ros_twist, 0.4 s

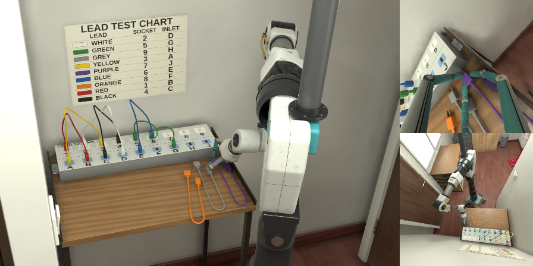R 216 -621 836, 38 -56 -73, -40 61 -68, 24, tips 0 -17 200, 16 7 200, -19 7 199. Base. Camera 100 1110 2116, 9 -83 -56, -99 -12 3

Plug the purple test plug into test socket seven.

twist: {linear: {x: 0.000, y: 0.004, z: 0.029}, angular: {x: 0.00, y: 0.00, z: 0.00}}
gripper: {position: 0.000}
thumb: {thumb_x: 0.000, thumb_y: 0.039, thumb_z: -0.018}
index: {index_x: -0.067, index_y: -0.039, index_z: -0.026}
middle: {middle_x: 0.065, middle_y: -0.036, middle_z: -0.026}
cmd_vel: {linear: {x: 0.000, y: 0.000}, angular: {z: 0.000}}
